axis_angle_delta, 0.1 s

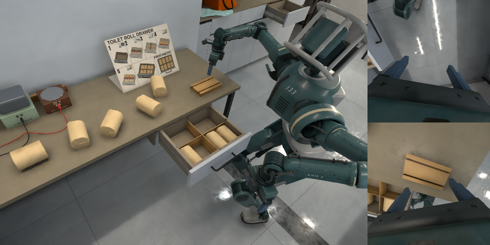R 386 -367 942, 8 -3 -100, -34 -94 0, 98. L 276 418 926, 0 0 -100, -22 98 0, 98. Base. Camera 585 833 1727, -4 -69 -72, -100 -2 7

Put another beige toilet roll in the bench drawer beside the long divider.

left position: 0.0 0.0 0.0; rotation: -0.02 0.37 -0.93 0.1
base: 0.0 0.1 -0.1
